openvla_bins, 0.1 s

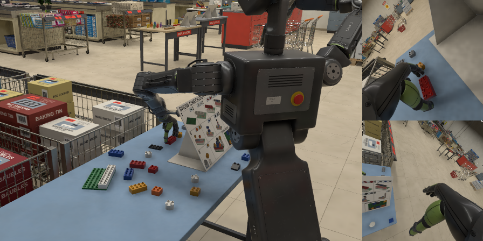R 401 -345 1676, -2 94 35, -29 -34 90, 96, tips 15 -12 123, 21 106 124, 4 106 125, -13 107 122, -28 104 102. L -52 84 1836, -3 94 35, -45 30 -84, 78, tips 15 0 124, 24 -93 126, 6 -93 125, -10 -40 66, -22 -39 59. Base. Camera 748, 2 -94 -35

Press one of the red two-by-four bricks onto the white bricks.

128 128 128 128 128 128 255 128 128 128 128 128 128 128 128 128 128 128 128 128 128 128 128 128 128 128 128 127 208 128 128 128 128 128 128 128 128 128 128 128 128 128 128 128 128 128 128
